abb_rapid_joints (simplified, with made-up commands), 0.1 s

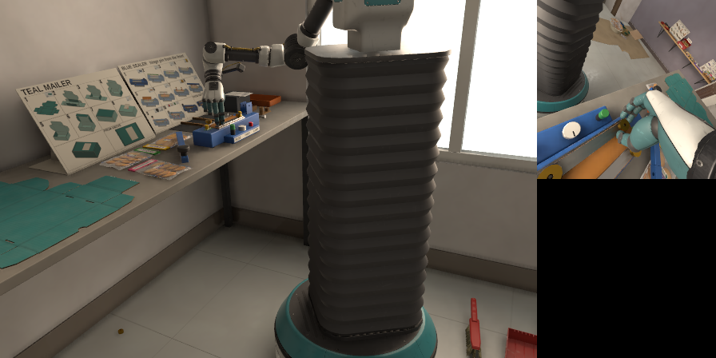R joints 17 32 78 67 -97 -89, 412 -353 865, 0 0 -100, 6 100 0, 22, tips 15 28 124, 24 65 125, 6 65 125, -10 40 66, -21 39 59. Torso joints 459. Base. Camera 395 1231 1277, -9 -92 -38, -99 11 -5
MoveAbsJ [16.9,31.8,78.1,67.5,-96.9,-88.5], v10, fine, tool0;
g_MoveTo 22.5;
Set_thumb [15.3,27.8,123.9];
Set_index [23.6,65.4,124.9];
Set_middle [5.8,65.2,125.3];
Set_ring [-9.6,40.3,65.6];
Set_little [-21.3,39.3,59.3];
Set_torso [458.8];
Set_base [0.0,0.0,0.0];

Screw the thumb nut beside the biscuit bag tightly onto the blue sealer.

MoveAbsJ [20.4,30.2,74.1,65.6,-102.7,-96.2], v200, fine, tool0;
g_MoveTo 9.8;
Set_thumb [16.2,41.8,119.9];
Set_index [22.5,58.4,122.9];
Set_middle [5.8,59.2,122.3];
Set_ring [-9.6,40.3,63.6];
Set_little [-21.3,39.3,57.3];
